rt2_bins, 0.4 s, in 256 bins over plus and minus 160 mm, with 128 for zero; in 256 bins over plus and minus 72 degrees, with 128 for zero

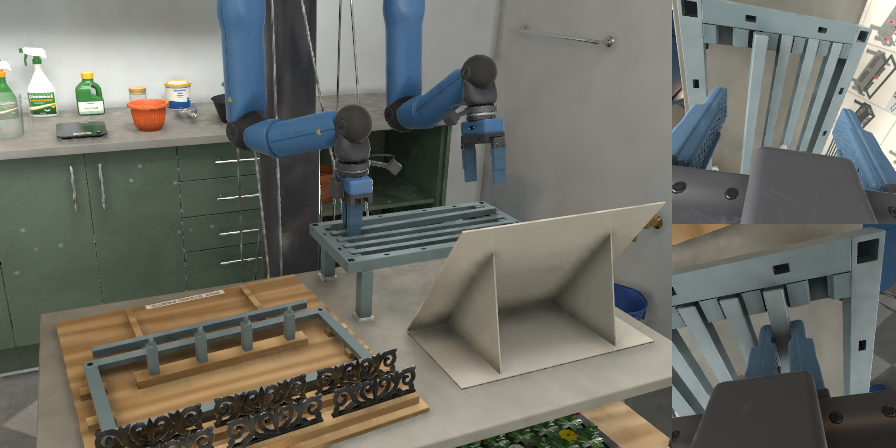R 380 -126 986, 0 2 -100, -98 18 1, 13. L 445 174 1073, 25 -5 -97, 95 -17 26, 94. Base. Camera 1412 -826 1492, -78 50 -37, 53 85 2

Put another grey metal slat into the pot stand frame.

0 128 129 126 126 129 128 254 128 128 128 128 128 128 0 128 128 128
